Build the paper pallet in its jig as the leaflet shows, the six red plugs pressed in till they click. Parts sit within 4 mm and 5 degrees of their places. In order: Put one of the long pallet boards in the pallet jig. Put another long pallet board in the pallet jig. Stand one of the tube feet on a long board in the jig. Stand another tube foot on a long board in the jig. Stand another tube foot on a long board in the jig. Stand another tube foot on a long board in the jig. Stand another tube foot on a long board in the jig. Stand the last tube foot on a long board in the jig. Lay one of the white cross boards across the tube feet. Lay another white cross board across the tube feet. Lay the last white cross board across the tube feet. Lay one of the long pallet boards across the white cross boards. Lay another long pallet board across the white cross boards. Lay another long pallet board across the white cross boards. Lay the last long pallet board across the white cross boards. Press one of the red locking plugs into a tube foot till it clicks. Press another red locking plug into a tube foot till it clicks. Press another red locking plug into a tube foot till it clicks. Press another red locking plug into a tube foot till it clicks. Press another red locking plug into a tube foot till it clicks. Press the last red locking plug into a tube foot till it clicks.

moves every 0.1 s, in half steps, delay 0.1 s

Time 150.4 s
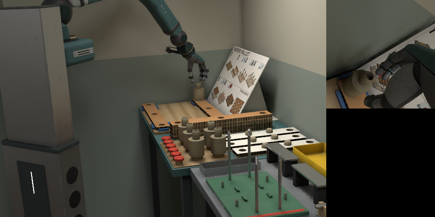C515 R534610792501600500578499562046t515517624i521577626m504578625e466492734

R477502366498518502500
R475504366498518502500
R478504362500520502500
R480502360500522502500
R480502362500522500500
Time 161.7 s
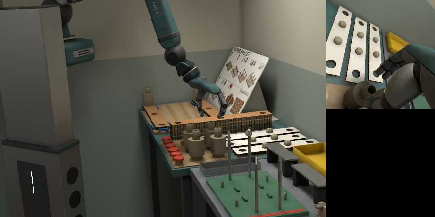C515 R535611644500600500595500469048t515515624i521578626m504578625e474477660

R500504500
R500520500500500500500
R498536498
R499544496
R500540498
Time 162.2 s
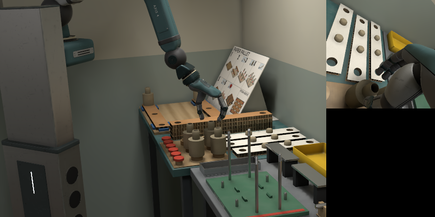C515 R535615644500600500595500468048t515515624i521578626m504578625e475480659

R498526500
hold
hold
hold
hold
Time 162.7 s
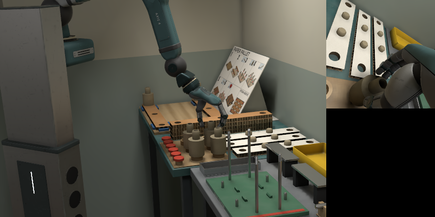C515 R535620643500600500595500468048t515515624i521578626m504578625e477485659

R502500500t500508500i500493500m500494500
R502502498t500514500i500487500m500488500
Rt500513500i500487500m500488500
Rt500511500i500488500m500488500
Rt500503500m500495500
Rt500498500i500498499m500495500
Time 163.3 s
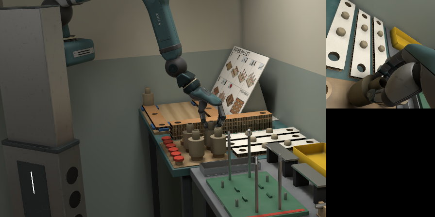C515 R535621643500600500595500468020t515529625i521563626m504564626e477485658

R500494500t501506498i500494498m501499499
R500470502t502515495i500491496m501497498
R499442504t502522493i500488496m501496498
R501418522500496500500t502520494i499488496m500495498
R504412549500490500500i499487496m500494498
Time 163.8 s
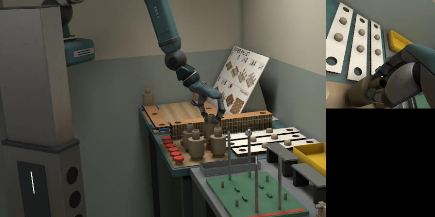C515 R535610645500600500595500469017t515530624i522562625m504563625e474477661

R509438590500480500500
R510474624500474502500
R510498642500472502500
R510502642502472500500
R508502642500470500500
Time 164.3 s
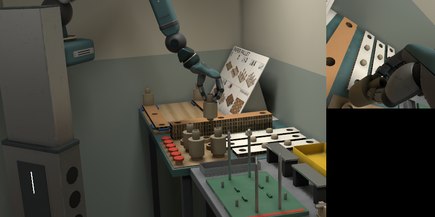C515 R537602671500600500599500488017t515530624i522561626m504563625e472469673

R508500644500470500500
R509498646502470500500
R512498645502472500500
R510498644502472500500
R505500646502472500500
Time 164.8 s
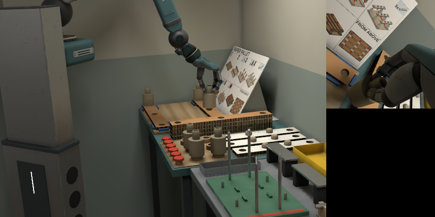C515 R540602709500600499599500517017t515530624i522561626m504563625e473471695

R505500648502472500500
R507502648502474498500
R509500646502476498500
R506502642502476500500
R504518624500480500500
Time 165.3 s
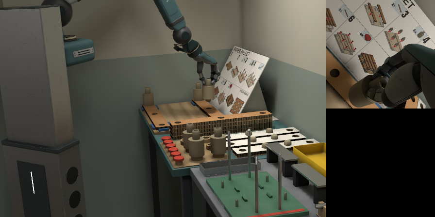C515 R542602742500600500593500537017t515530624i522561626m504563625e472475709

R503538599500484500500
R502546559
R501542524
R500526502502500498500
R498510500
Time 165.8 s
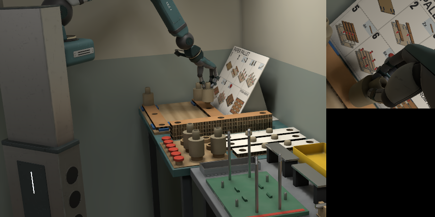C515 R543612759500600500589500546017t515530624i522561626m504563625e473487720

hold
R500500502
R502500500
R502506500
R504514501
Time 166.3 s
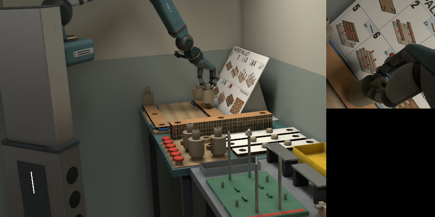C515 R543612760500600500589500546017t515530624i522561626m504563625e474488720

R504520501
R502524498
R500524498
R500522498
R500512500
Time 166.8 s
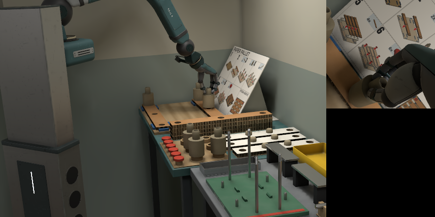C515 R543618759500600500589500545017t515530624i522561626m504563625e475492720

hold
hold
Rt503518494m500493497
Rt502514496i499490497m500495498
R500502502t501505499i500497499m500498499
Rt500499500i500501500m500501500
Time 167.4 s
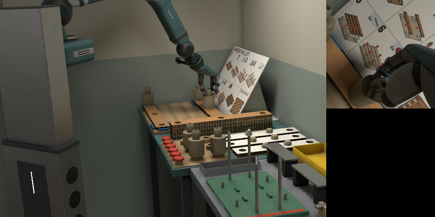C515 R543619759500600500589500545017t516530624i522561626m504562625e475493721

R500500500t499497500i500503500m500504500
R500492500t500495500i500505500m500506500
R500468498t500485500i500517499m501515500
R498446488500502500500t500487500i499514500m500512500
R487450444500508500500t500492500
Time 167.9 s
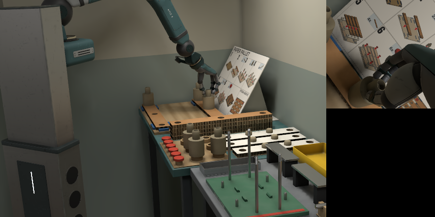C515 R543616760500600500589500546031t515523624i522568626m504570625e475491720

R477468398500514500500i499502500m500502500
R473488369500520500500
R471500363500522502500t500501500
R472504361500524502500
R472504359500526502500
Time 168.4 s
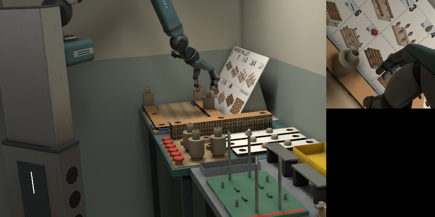C515 R537609732500600500595500531047t515516624i521578625m504578625e474477705

R470504355498526500500
R469504353498528500500
R468504355500530502500
R470504357500532502500
R471504353498532500500
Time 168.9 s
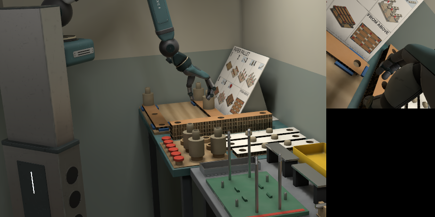C515 R529610696500600501600500506047t515516624i521578625m504578625e475473687

R471504349498532500500
R471504349498534500500
R469504351498534502500
R468504357498532502500
R471502367500530500500
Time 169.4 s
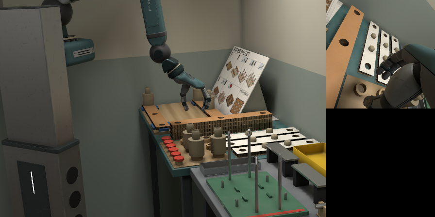C515 R522611663500600500598500480047t515516624i521578625m504578625e473472669

R477500394500526500500
R484500423500518500500
R490500456
R494500481498502500500
hold
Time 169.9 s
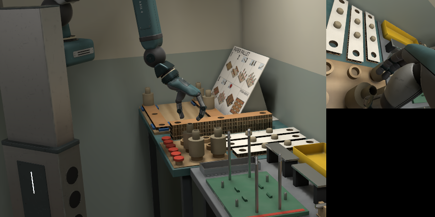C515 R517611640500600500592500461047t515516624i521578625m504578625e469473656

hold
R500500498
hold
R500510500
R500526500
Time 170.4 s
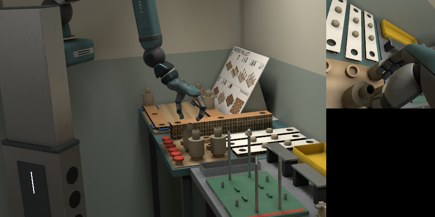C515 R517611640500600500592500461047t515516624i521578625m504578625e470473655

R502540502
R502542500
R500532500
R498516500
hold
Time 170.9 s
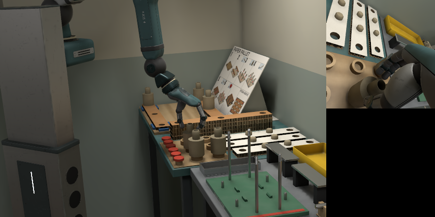C515 R517620640500600500592500461047t515516624i521578625m504578625e473481654

hold
hold
R500500498t500512500i500488500m500488500
R500502498
Rt500511500i500488500m500488500
Rt500510500
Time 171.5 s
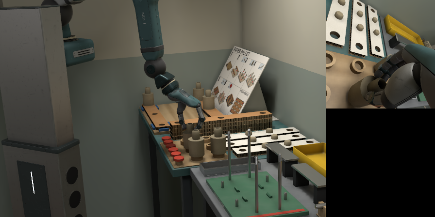C515 R517620640500600500592500461027t515526624i521567626m504568625e474481654

Rt500503500i500494500m500495500
Rt500499500i500498500m500499500
R498496500t500505498i500494498m500497499
R498474498t501515495i500491497m500496498
R498446502t502520493i500489496m500495497
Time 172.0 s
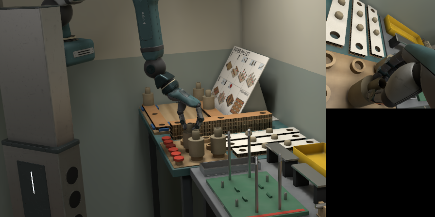C515 R517618639500600500592500461019t515529624i521562625m504563625e473479654

R493418521500496500500t502515495i499492497m500496498
R486410547500492500500t501512497m500495499
R475436583500484500500t501513497i499490497m501494498
R467474615500476502500t501515496i500489497m501493498
R463498632500470502500t502517494i500488496
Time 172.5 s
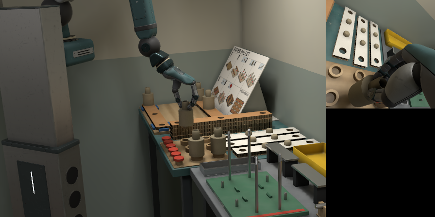C515 R512602655501600499596499472018t515530624i521562625m504563625e465463665

R460504636502468502500t502519494i499488496
R458504634502468500500m500493497
R458504634500466500500t502518494
R460504636500462500500
R460502640502460500500
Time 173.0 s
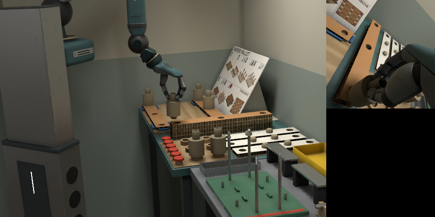C515 R501602688500600499600500502017t515530624i521562625m504563625e467462684

R457500642502460500500
R453500641502458500500
R455498641502458500500
R457498644502458502500
R457502644502460502500
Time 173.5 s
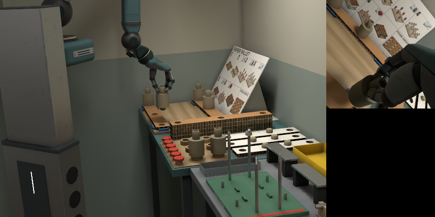C515 R491602722500600499593500538017t515530624i521562625m504563625e462461706

R457508642502462500500
R462524622502466500500
R469538597502474500500
R480546558502486500500
R493544525
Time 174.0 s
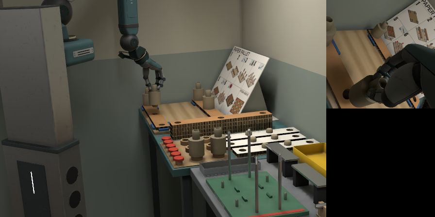C515 R483609747500600500580500560017t515530624i521562625m504563625e458468724

R497528508
R498512504t501512496i499492497m501495498
R498502502
hold
R500500500i500492498
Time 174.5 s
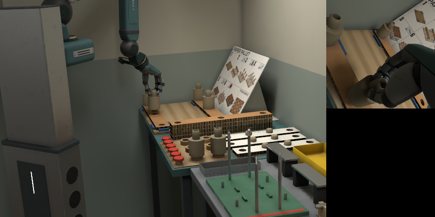C515 R483612748500600500580500560018t515530624i521562625m504563625e460472726

R500506500
R500512500
R500518500
R498520500
R500520500
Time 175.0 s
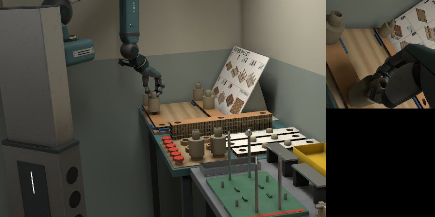C515 R483616748500600500580500560018t515530624i522562625m504563625e462475728

R500518498
R500512498
hold
hold
hold
Rt501507499i499496499m500497499
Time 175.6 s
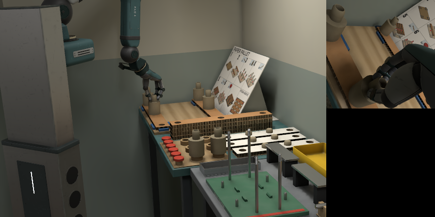C515 R483618748500600500580500560018t515530624i522562625m504563625e463478728

R500502500t500501500i500499500m500499500
R500500500t500498500i500502500m500502500
R500492500t500496500i500504500m500505500
R500470498t500490500i500513500m500512500
R506448489500502500500t500487500i500515500m500514500
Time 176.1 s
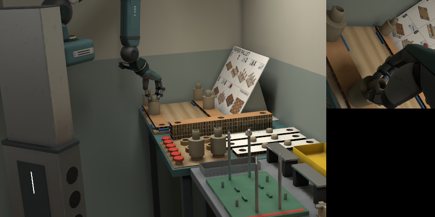C515 R483616748500600500580500560028t515525624i521567626m504568625e462475728

R525450451500514500500t500491500i500511500m500510500
R542468409500528500500t500496500
R556488380500536500500
R561498371500540500500
R560502367500540500500
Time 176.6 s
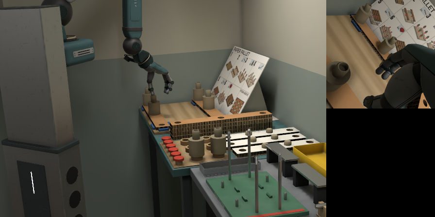C515 R492609730500600500591500543047t515516624i521578626m504578625e464468715

R558500364498540500500
R558502362498540500500
R558502360498540500500
R558504360498538500500
R558504360498536500500
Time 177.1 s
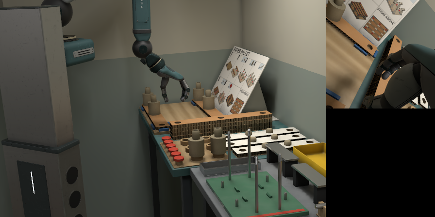C515 R508609693500600501600500505047t515516624i521578626m504578625e472469687

R558504360498534500500
R558502360498532500500
R556500360498530500500
R552498362498528500500
R552500362498526500500
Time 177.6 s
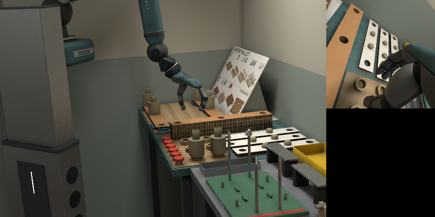C515 R523610659499600500597501477047t515516624i521578626m504578625e472472667

R556504362498524500500
R556506364498522500500
R553504374498520498500
R541502398498516498500
R529500429500510500500
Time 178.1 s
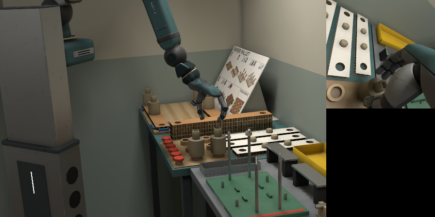C515 R536611628500600500591500459047t515516624i521578626m504578625e472479653

R517500462
R506500485498502498500
hold
R498500498
R500500498500500500500
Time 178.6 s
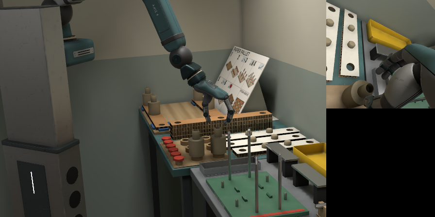C515 R538610623500600500590500457047t515516624i521578626m504578625e472481650

R500500500
R502510502
R502530502
R504544502
R502546502
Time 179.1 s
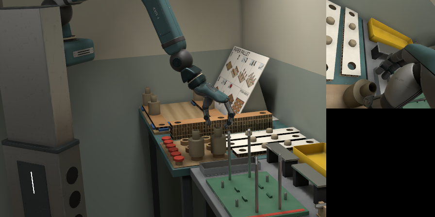C515 R538614623500600500590500457047t515516624i521578626m504578625e473483650

R500534502
R500516502
hold
hold
hold
R498500500t500513500i500488500m500488500
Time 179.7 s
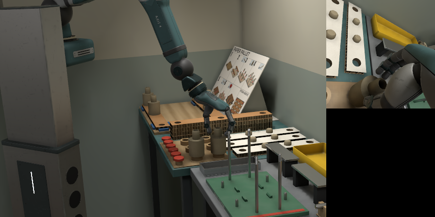C515 R539620624500600500590500457047t515516624i521578626m504578625e475489649

R498502500
Rt500513500i500487500m500488500
Rt500510500
Rt500503500i500494500m500495500
Rt500499500i500498500m500499500
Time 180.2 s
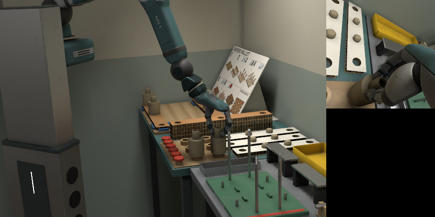C515 R539620623500600500590500457020t515530625i522564626m504565626e475489649

R500494500t501506498i499494498m500497499
R500470500t501515495i499491496m500496497
R501442506500498500500t502520493i499488495m500494497
R504418531500494500500
R508412562500488500500t501512497i500491498m500495499
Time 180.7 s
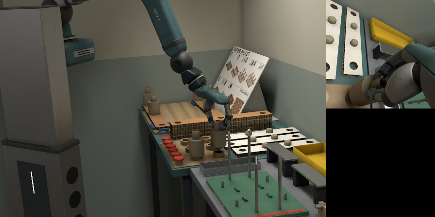C515 R539610626500600500591500459017t515531624i521562625m504564625e472480652

R515442601500480502500t501513496
R519478632500476502500t501515495i499489497m500494498
R522498644502472500500t502517494i499488496m500493497
R523500646500472500500t502518494
R521500648500470500500
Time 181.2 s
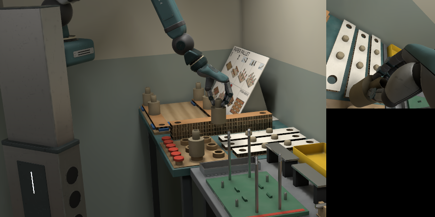C515 R543602653500600500597500477017t515531624i522561625m504564625e472473665

R517500651502470500500
R518502654502472500500
R520502654502472500500
R522504654500472500500
R521506650500472500500
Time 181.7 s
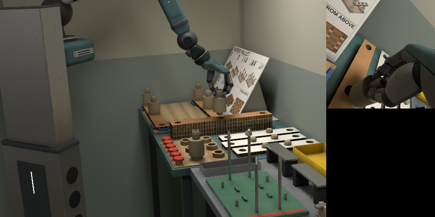C515 R548603691500600500600500503016t515531624i522561625m503563625e475473683

R517520633500476500500
R512534610500480500500
R507542569502488498500
R504542531502496498500
R501528508
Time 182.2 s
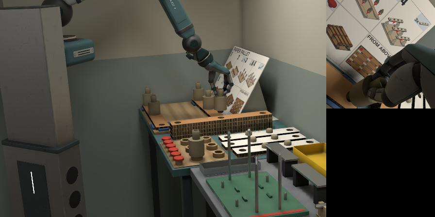C515 R552611717500600500598500520016t515531624i522561625m503563625e479483699

Rt501512496i499492497m501495498
R500500502
hold
Rt501513497i499493498
R498506500
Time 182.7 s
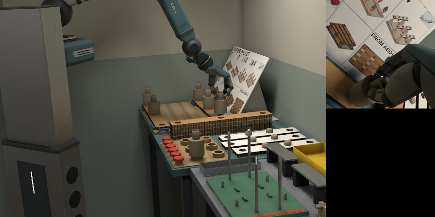C515 R551612717500600500598500520017t515530624i522561625m504563625e480484699

R496514501
R496520499
R498522498
R498520498
R498518500
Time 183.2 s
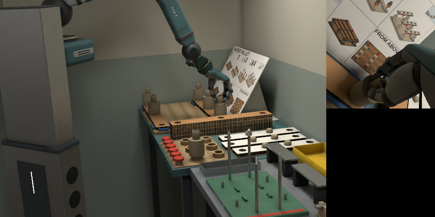C515 R551617717500600500598500520017t515531624i522561625m504564625e481488699

R500512500
hold
hold
hold
Rt501506498i499496499m500497499
R498500502t500499500i500499500m500499500
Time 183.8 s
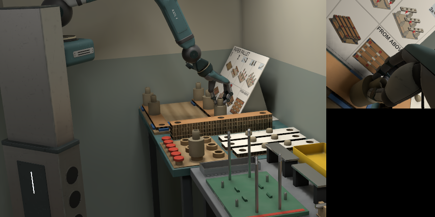C515 R551619717500600500598500520017t515530624i522561625m504564625e481489699

R498498502t500498500i500502500m500502500
R500492500t500496500i500504500m500505500
R500470498t500491500i500513500m500511500
R497450490t500487500i500516500m500513500
R484450454500508500500t500490500i500511500m500509500
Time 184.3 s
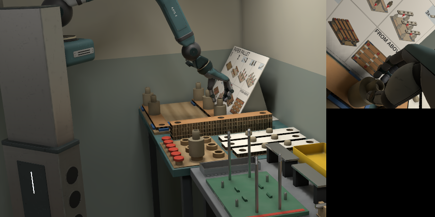C515 R551613717500600500598500520037t515521624i522573626m504574625e480484699

R473464414500516500500
R467482383500522500500
R464496372500524502500i499500500
R461502368500526502500
R459504368500526500500
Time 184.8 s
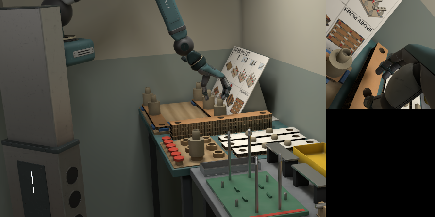C515 R542609689500600500600500501047t515515624i521578626m504578625e477476684

R457504365500528500500
R457504365500528500500
R459504366500528502500
R461504366500528502500
R461506366500530500500
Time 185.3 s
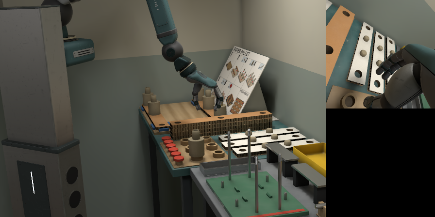C515 R532610656500600501597500476047t515515624i521578626m504578625e474474666

R461508366498530500500
R461506368498528500500
R462504376498526500500
R467502399500522500500
R475502426500514502500
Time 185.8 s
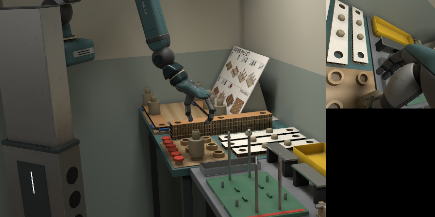C515 R522611626500600501588500453047t515515624i521578626m504578625e468476649

R487500460
R494500485498502500500
R497500496
hold
hold
